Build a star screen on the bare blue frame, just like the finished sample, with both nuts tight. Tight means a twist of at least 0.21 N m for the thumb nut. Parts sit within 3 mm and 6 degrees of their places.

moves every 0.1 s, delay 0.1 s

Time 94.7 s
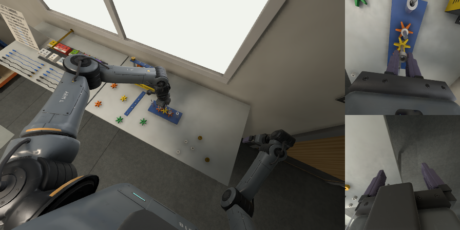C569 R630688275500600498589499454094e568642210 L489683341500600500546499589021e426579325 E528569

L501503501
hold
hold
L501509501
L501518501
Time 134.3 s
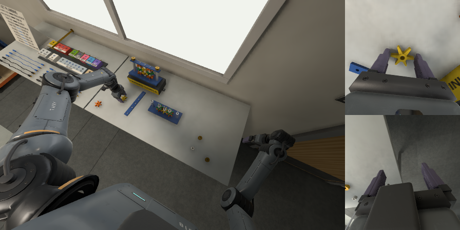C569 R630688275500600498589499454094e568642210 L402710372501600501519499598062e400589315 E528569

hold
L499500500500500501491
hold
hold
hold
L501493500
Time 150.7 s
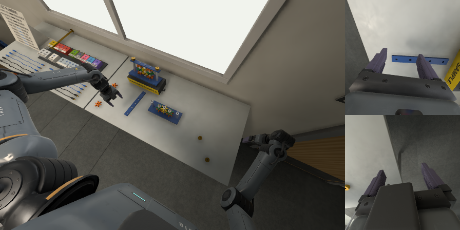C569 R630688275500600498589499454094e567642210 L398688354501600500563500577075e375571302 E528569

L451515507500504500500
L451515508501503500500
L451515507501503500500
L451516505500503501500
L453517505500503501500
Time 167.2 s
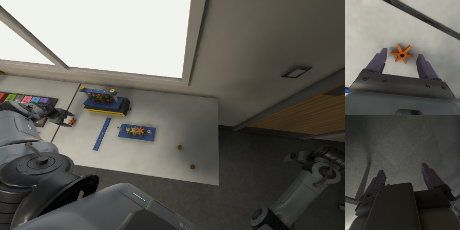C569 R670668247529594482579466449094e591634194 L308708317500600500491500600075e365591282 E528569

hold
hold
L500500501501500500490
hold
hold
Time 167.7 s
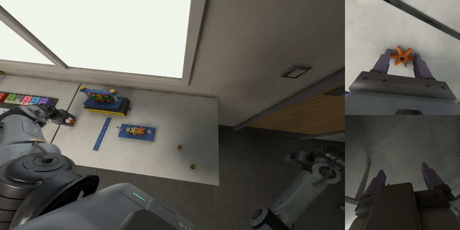C569 R670668247529594482579466449094e591634194 L308711317500600501491499600057e366597280 E528569

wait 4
L500500499
hold
hold
L504495500
L510489499
L519483497500501500500e486452502
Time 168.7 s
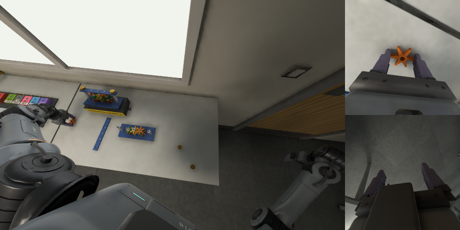C569 R670668247529594482579466449094e591634194 L309710317500600501491499600057e365594281 E528569

L530481493499502500500e481451491
L541479491
L547478492499503499500
L549479492499503499500
L548480492499503500500
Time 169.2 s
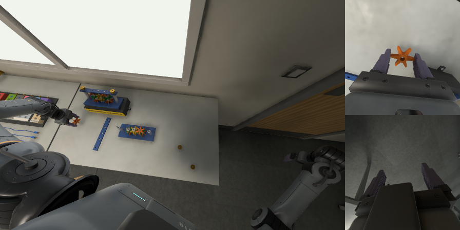C569 R670668247529594482579466449094e591634194 L329698313500600501495499600057e355566273 E528569

L548482492500503500500
L548482493500502499500
L549483493500502499500e495489485
L550483494500502500500
L550484493499503500500
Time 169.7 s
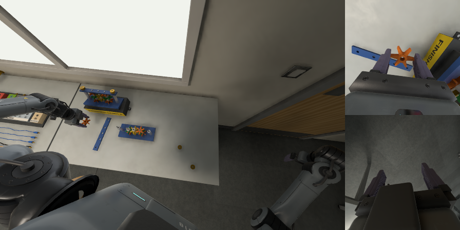C569 R670668247529594482579466449094e591634194 L353689309500600501499499600057e353558266 E528569

L550485492
L550485492500502499500
L551485491500503499500
L551486491500503500500
L551487493500502500500
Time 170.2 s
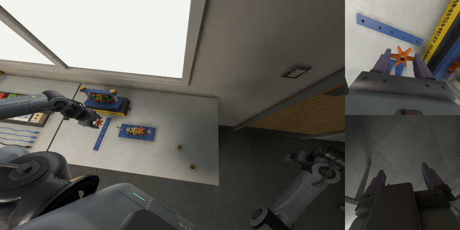C569 R670669247529594482579466449094e591634194 L381680305500600500504500600057e352556264 E528569

L551489492500502500500
L550491490499503500500
L551495489499503500500
L550499491500502500500
L544508493500502500500
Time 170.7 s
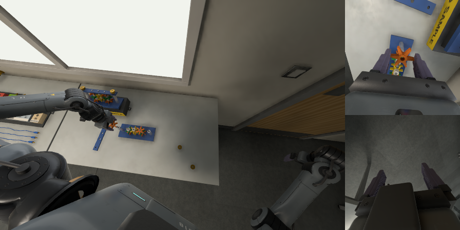C569 R670669247529594482579466449094e591634194 L409675301500600500509500600057e355562274 E528569

L533516495500502499500
L519517497
L507512498500501500500
L501506500
hold
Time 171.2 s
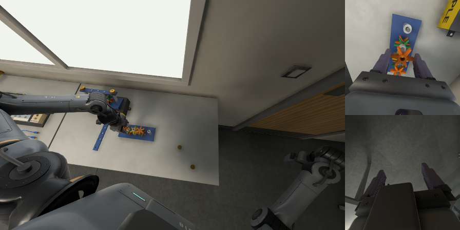C569 R670668247529594482579466449094e591634194 L425681298500600500512500599057e362573285 E528569

hold
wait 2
L500501500
L500503500
L500504501
L500505501
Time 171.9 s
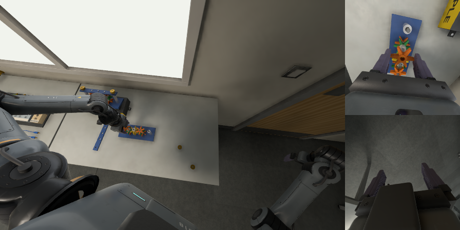C569 R670669247529594482579466449094e591634194 L425683298500600500512500599057e362574285 E528569

L500505500
L500504499
L500503500
hold
L500501500
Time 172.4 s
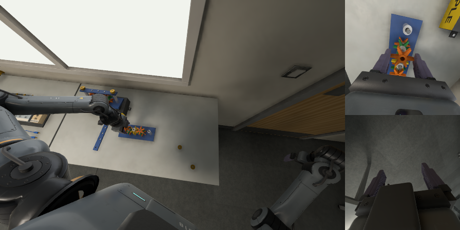C569 R670669247529594482579466449094e591634194 L424685298500600500512500599057e363575286 E528569

hold
hold
L500507501
L500513501
L500513500
L500510500500500500514
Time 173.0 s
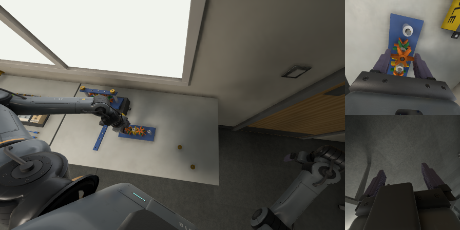C569 R670669247529594482579466449094e591634194 L424689299500600500512500599057e364576286 E528569

L500505500500500500513
hold
hold
hold
hold
hold
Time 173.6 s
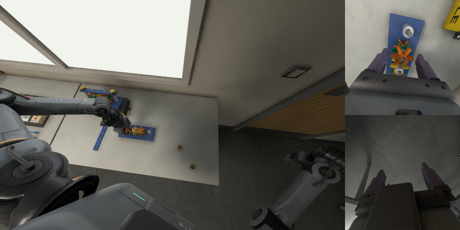C569 R670669247529594482579466449094e591634194 L424690299500600500512500599070e364578287 E528569

hold
L499494500
L497487499500499500500
L491485499500493500500
L485487499500487500500
L480492499499484500500
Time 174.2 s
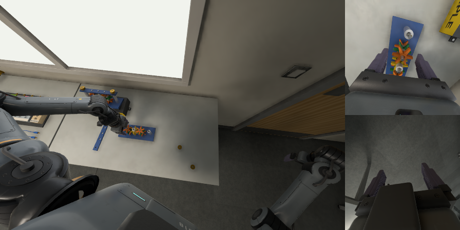C569 R670669247529594482579466449094e591634194 L422685298500600501505499600070e362574285 E528569

L477498499499483500480
L476501498500483500500
L477503498500483500500
L477504499500483500500
L478505500500483500500e493492488
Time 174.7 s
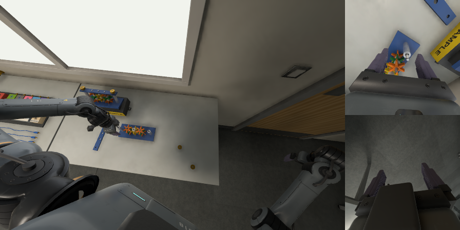C569 R670669247529594482579466449094e591634194 L409685297500600500473500596070e357566277 E528569

L478506499500482500500e494494489
L479507499500482500500
L480509499500483500500
L479510499501483500500
L479509499500483500500
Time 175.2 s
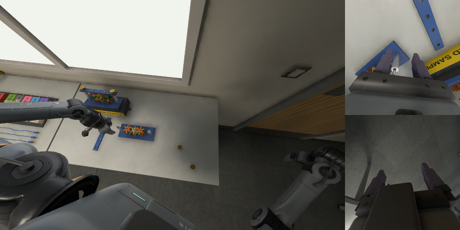C569 R670668247529594482579466449094e591634194 L398689297500600500442500582050e355563272 E528569

L480508499500483500500
L480508499500483500500
L479508498500483500500
L478508499500483500500
L478509499500483500500
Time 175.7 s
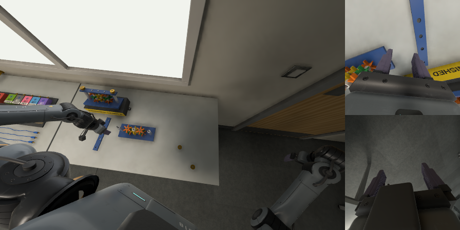C569 R670668247529594482579466449094e591634194 L386694296500600500419500559050e354561270 E528569

L479509500500483500500
L479510499500483500500
L479510499500483500500
L480510499500483500500
L485508500500488500500
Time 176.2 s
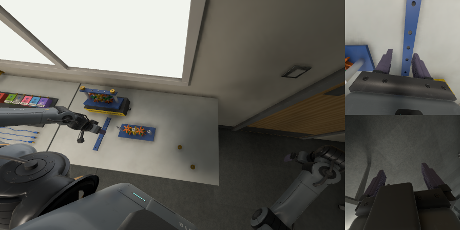C569 R670668247529594482579466449094e591634194 L374699296500600500404500529050e354561270 E528569

L491506500500494501500
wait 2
L500500500
hold
L500501500
L500505499
